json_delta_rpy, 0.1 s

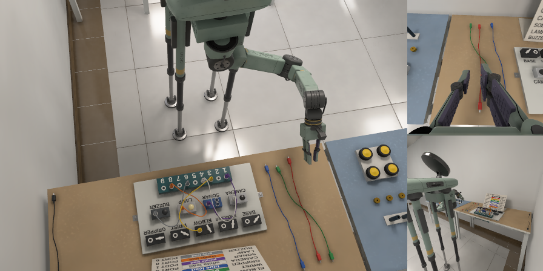R 724 261 196, 68 -3 -73, -3 -100 2, 21. Base. Camera 1084 -352 1533, -38 15 -92, 24 97 6

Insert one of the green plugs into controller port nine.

{"arm": {"position": {"x": 0.0, "y": -5.0, "z": -8.1}, "rotation": {"roll": -0.4, "pitch": 5.1, "yaw": 0.9}, "grip": 0.25}}
